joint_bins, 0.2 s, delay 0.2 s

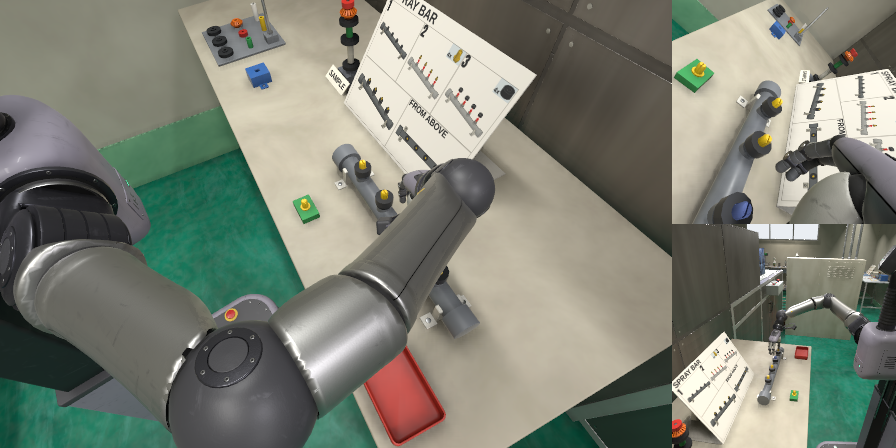R joints 129 66 38 95 137 50 121, 492 -242 140, 0 0 -100, 44 90 0, 60, tips 13 2 105, 20 74 105, 5 77 105, -9 34 56. Torso joints 773. Base. Camera 231 -478 629, 25 50 -83, 83 -55 -8

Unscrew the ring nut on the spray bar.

118 126 129 126 131 121 121 138 128 135 128 128 126 128 128 125 128 128 128 127 128 128 128 128
